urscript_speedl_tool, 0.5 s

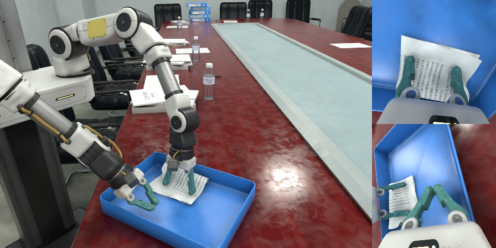R -94 488 549, 67 73 -12, -48 31 -82, 0. L -29 515 654, -10 98 -18, -87 0 50, 72. Camera 535, -1 44 90, 100 2 0

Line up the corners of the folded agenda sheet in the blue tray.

speedl(in_tool([0.000, 0.000, 0.000, 0.00, 0.00, 0.00]), a=5) # right
rq_move(255) # right
speedl(in_tool([-0.056, -0.001, -0.010, 0.00, 0.00, 0.00]), a=5) # left
rq_move(0) # left
